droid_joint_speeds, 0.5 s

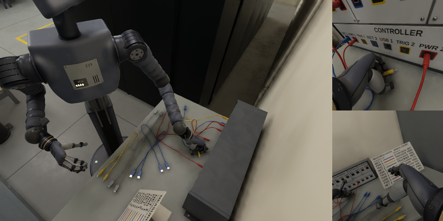R joints -43 8 9 138 74 -43 -2, 315 -116 242, 22 86 -46, 97 -14 20, 96, tips 15 -12 123, 21 106 124, 4 106 125, -13 107 122, -28 104 102. L joints -11 30 -8 92 -15 -56 112, 447 435 -3, 42 -10 -90, -24 -97 -1, 11, tips 18 -28 106, 17 -66 108, 6 -44 74, -10 -40 66, -22 -39 60. Torso joints 881. Base. Camera 777 26 979, -56 30 -77, 44 90 3

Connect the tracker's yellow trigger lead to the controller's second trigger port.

[0.00, 0.00, 0.00, 0.00, 0.00, 0.00, 0.00, 0.00, 0.000, 0.000, 0.000, 0.000, 0.000, 0.000, 0.000, 0.000, 0.000, 0.000, 0.000, 0.000, 0.000, 0.000, 0.000, 0.00, 0.00, 0.00, 0.00, 0.00, 0.00, 0.00, 0.98, 0.000, -0.010, 0.000, 0.003, 0.019, 0.000, 0.000, 0.000, 0.000, 0.000, 0.000, 0.000, 0.000, 0.000, 0.000, 0.000, 0.000, 0.000, 0.000]
